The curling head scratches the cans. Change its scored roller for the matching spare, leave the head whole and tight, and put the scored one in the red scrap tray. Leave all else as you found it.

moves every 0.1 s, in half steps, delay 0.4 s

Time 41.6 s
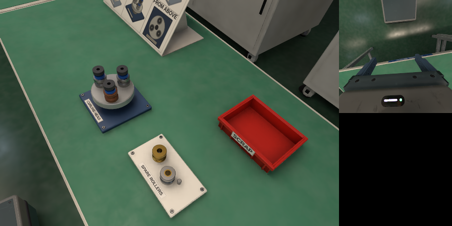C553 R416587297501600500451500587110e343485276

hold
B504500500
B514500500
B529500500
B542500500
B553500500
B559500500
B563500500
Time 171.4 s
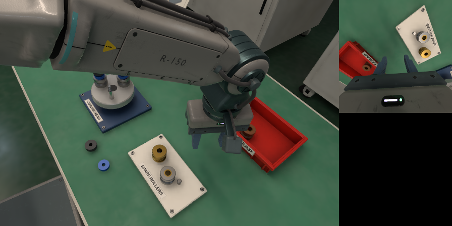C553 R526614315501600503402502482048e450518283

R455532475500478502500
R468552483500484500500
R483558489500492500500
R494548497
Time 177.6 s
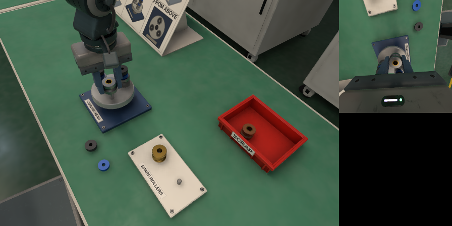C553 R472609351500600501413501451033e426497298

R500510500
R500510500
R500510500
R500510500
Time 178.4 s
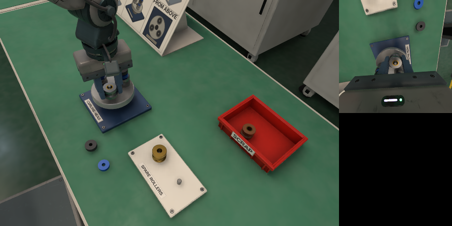C553 R472613351500600501413501451033e428498299

R500510500
R500508500
R500500500
hold
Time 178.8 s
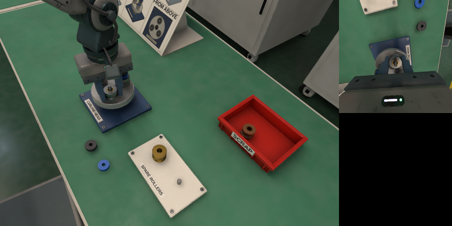C553 R472616351500600501413501451033e430499299

hold
hold
hold
hold
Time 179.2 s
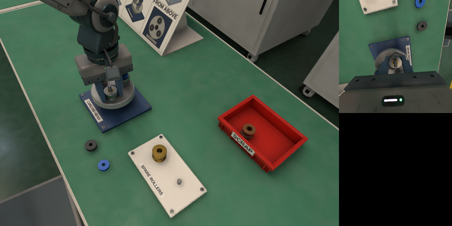C553 R472616351500600501413500451033e430499299

R500500500500500500514
R500500500500500500510
hold
hold
hold
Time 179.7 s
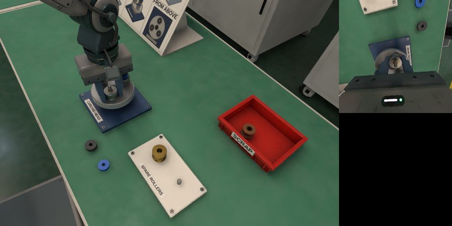C553 R472616351500600501413500451048e430499299

hold
R500492500
R500480500
R500460500
R498446498
R500446490
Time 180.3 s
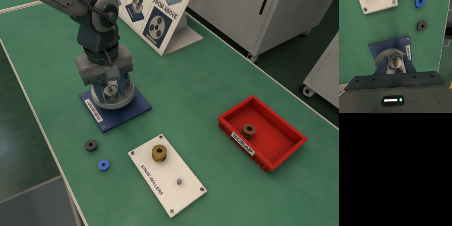C553 R472615351500600501413500451043e429499299

R500456476
R503472446
R503486415500500500503
R503500407
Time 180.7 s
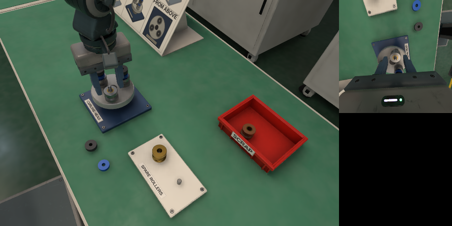C553 R471606350500600501413501451043e423495297

R500512413500500502493
R499530417
R499542419500500500493
R498554425
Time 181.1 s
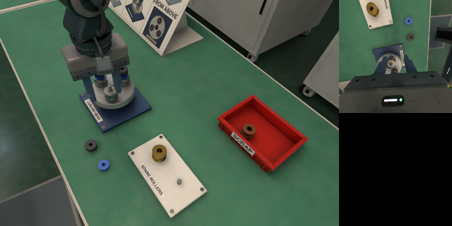C553 R472602335500600501413501451046e414492292

R496560437
R497566455
R500570472
R500568486
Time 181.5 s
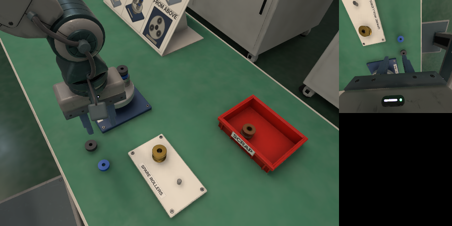C553 R472610318500600501413501451038e414492287

R501560494
R498542498
R498526500
hold
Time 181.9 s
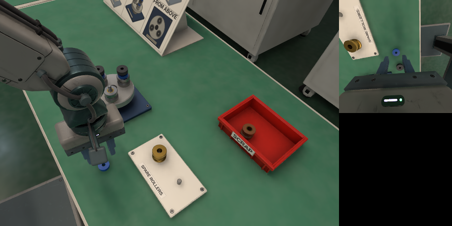C553 R471625311500600501413500451038e424497283

R500502500
hold
hold
R500502500498500500496
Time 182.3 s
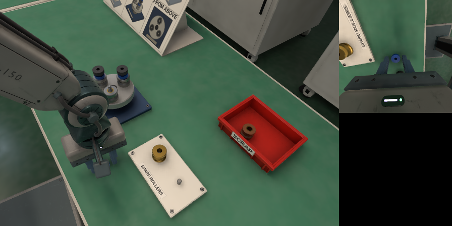C553 R471631311500600501413500451038e429500283

R500504498498500502480
hold
R500504498500500500500
hold
hold
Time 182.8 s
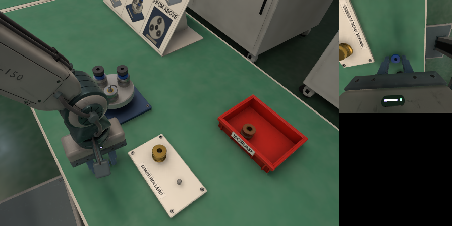C553 R471631311499600500413500451025e429500284

R498504500500500500504
hold
hold
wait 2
R498496500
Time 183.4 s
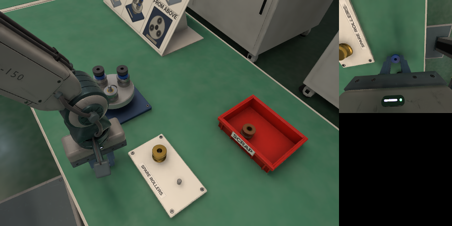C553 R471631311500600500413500451025e429500284

R500488500
R502474500e481490491
R500460500
R499446508
R497438518
R499436532
R499438542500500500500
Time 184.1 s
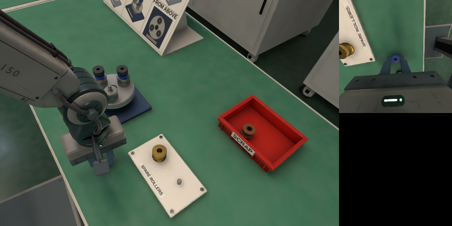C553 R471628311500600500413500451025e425498283

R500446551
R499456555
R501466557
R500472561
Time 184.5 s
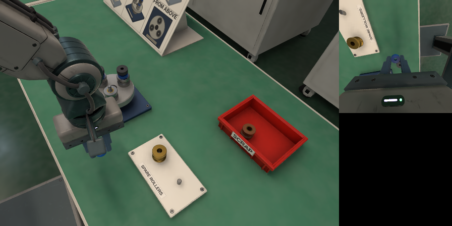C553 R471615316500600500413500451025e416493286

R501476567
R503478571
R503484571
R503490567
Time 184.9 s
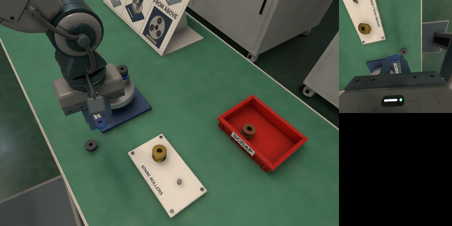C553 R471606327500600500413500451025e414491291

R501502557
R499512542
R500516526
R499514516
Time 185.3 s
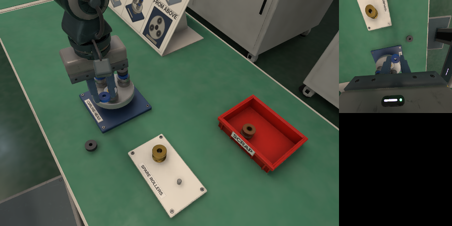C553 R471602342500600500413500451025e418493295

R499508508
hold
hold
hold
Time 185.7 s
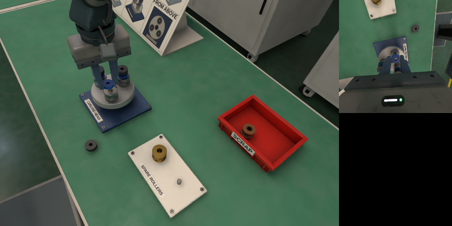C553 R472604350500600500413500451025e422495298

R502502500
hold
R502504500
R502504498
R500506500
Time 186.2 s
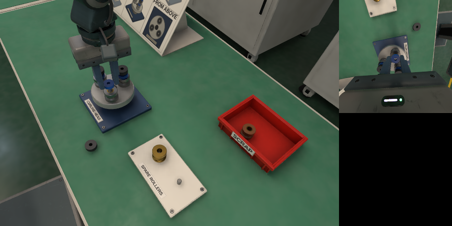C553 R471605351500600500413500451025e422495298

R500508500
R500510500
R500506500
R500506500
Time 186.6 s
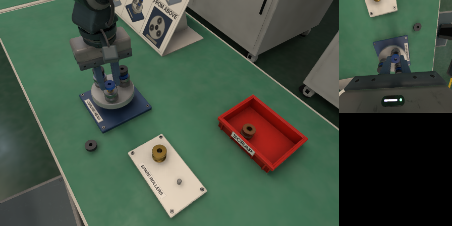C553 R472605351500600500413500451025e423495298

R500506500
R500508500
R500506500
R500506500
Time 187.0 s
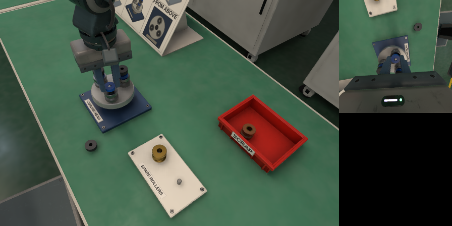C553 R472607351500600500413500451025e424496299

R500506500
R500506500
R500508500
R500500500
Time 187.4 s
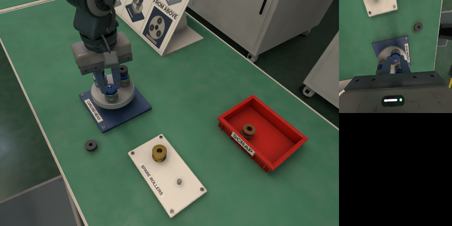C553 R472608351500600500413500451025e425496299

hold
hold
hold
hold
hold
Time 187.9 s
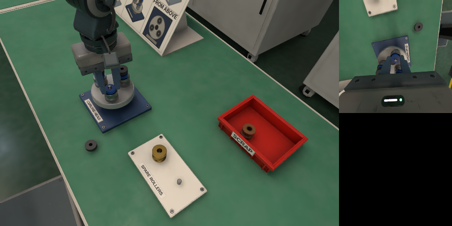C553 R472609351500600500413500451025e425496299

R502500500500500498515
R502500500500500498512
R500500500500500500500
hold
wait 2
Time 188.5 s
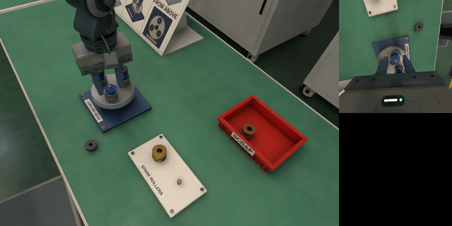C553 R472609351501600500413501451037e425496299

R500486500
R500474498
R497472491
R493478479
R486486447
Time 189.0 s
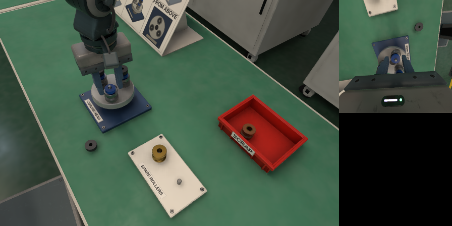C553 R472608351500600500413501451037e424496299

R476496421500500500504
R473510417
R475526429
R477548442
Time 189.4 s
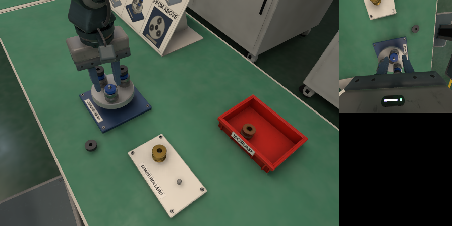C553 R471603345501600500413501451037e418493296

R476564448
R480574458
R485576469500500500503
R491574482
